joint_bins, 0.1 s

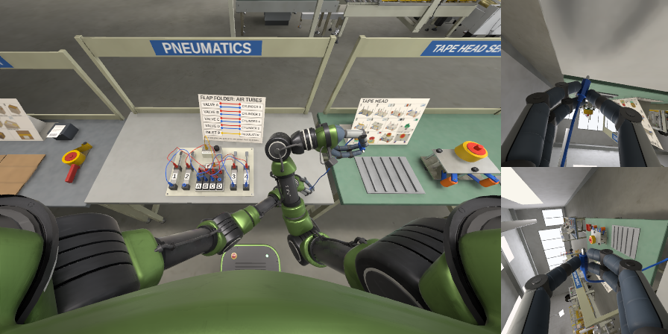R joints -24 7 130 -122 -89 -141, 396 -317 544, 0 -95 -30, -1 30 -95, 7, tips 0 -13 145, 12 12 146, -12 11 146. L joints -52 21 53 -37 -18 -72, 463 -331 79, 4 -79 -61, 99 9 -5, 2, tips 0 10 144, 12 -13 147, -12 -5 145. Torso joints 798. Base. Head 0 60. Camera 100 -1 937, 50 0 -87, 0 -100 0

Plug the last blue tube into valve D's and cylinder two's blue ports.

128 114 132 131 130 137 0 128 128 128 128 128 128 128 128 128 131 117 149 128 126 119 0 128 128 128 128 128 128 128 128 128 128 128 128 128 128 128
